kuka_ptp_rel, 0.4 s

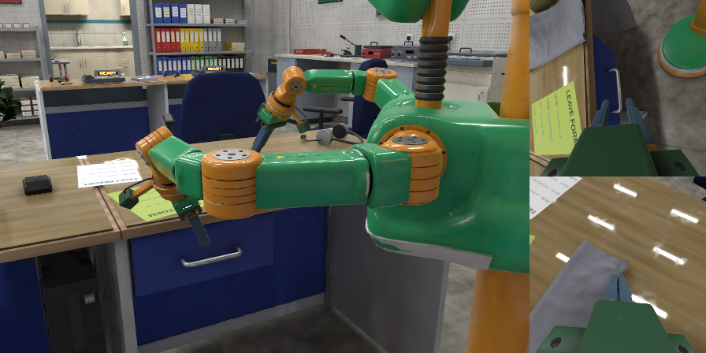R joints 127 69 -121 97 -102 69 -129, 467 -355 182, 51 -19 -84, -36 -93 -1, 2. L joints 89 33 -88 74 115 -69 -104, 436 38 124, 0 -56 -83, -64 64 -43, 30. Torso joints 579. Camera 67 771 476, 30 -91 -29, -95 -31 -1

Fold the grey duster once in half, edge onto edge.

R: PTP_REL {A1 -0.20, A2 1.33, A3 -0.20, A4 0.21, A5 -0.47, A6 -0.49, A7 -0.86}
R: GRIP(0.0)
L: PTP_REL {A1 0.02, A2 0.01, A3 -0.01, A4 0.08, A5 -0.02, A6 0.02, A7 0.07}
